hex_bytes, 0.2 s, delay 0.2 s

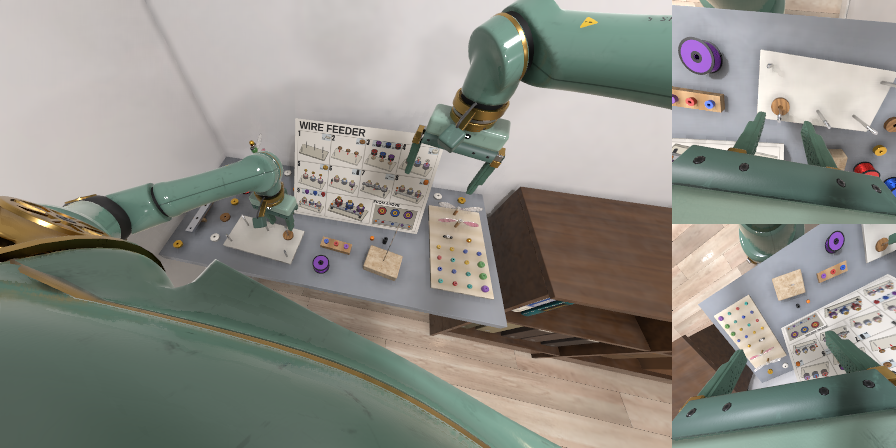R 202 317 314, 0 100 0, -89 0 45, 110. L -160 554 359, 0 100 1, -93 0 36, 50. Base. Head 27 57. Camera 641, 0 84 54, 100 0 0

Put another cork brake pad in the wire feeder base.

80080080080080080000081198B80B7FD7C481C8A9800800800800800
